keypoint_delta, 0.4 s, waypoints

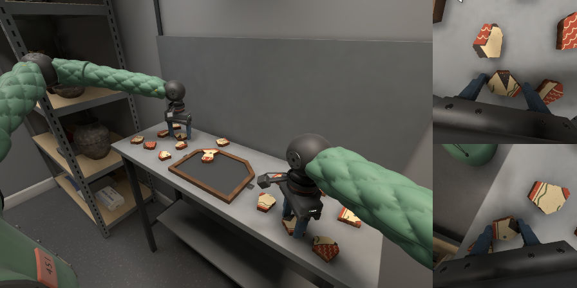R 184 445 349, 0 100 0, -13 0 99, 54. L -177 449 841, 0 100 0, -93 0 36, 80. Base. Camera 1286, -1 51 86, 100 2 0

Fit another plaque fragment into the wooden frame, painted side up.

R499495499499501511502500491 L500497500494500502505500498 B500500500
